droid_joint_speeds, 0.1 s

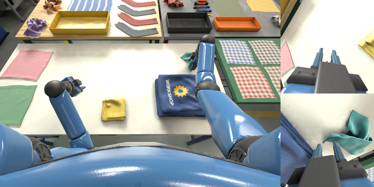R joints 14 45 52 -1 -90 -88, 688 -373 868, 11 -5 -99, 95 -28 12, 39. L joints 25 -2 127 14 -92 -75, 488 348 929, 59 1 -81, -66 -58 -48, 29. Torso joints 655. Base. Head 0 62. Camera 95 0 1562, 47 0 -88, 0 -100 0

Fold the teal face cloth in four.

[0.00, 0.03, -0.28, -0.01, 0.25, -0.16, 0.56, 0.01, 0.00, 0.00, 0.00, 0.00, 0.00, 0.69, 0.000, 0.000, 0.000, 0.00, 0.00, 0.00]
